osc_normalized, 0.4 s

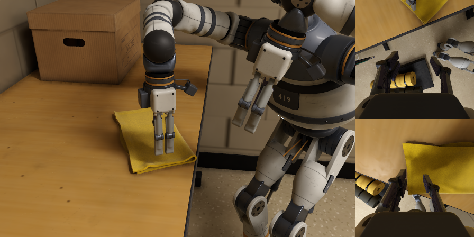R 497 -42 62, 0 0 -100, -34 -94 0, 41. L 413 152 190, 11 -24 -97, -91 -42 0, 75. Camera 901 547 494, -54 -70 -46, -79 61 0

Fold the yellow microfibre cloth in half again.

[-0.006, -0.008, -0.103, 0.000, 0.000, 0.000, 0.32, 0.000, 0.000, 0.000, 0.000, 0.000, 0.000, -0.25]
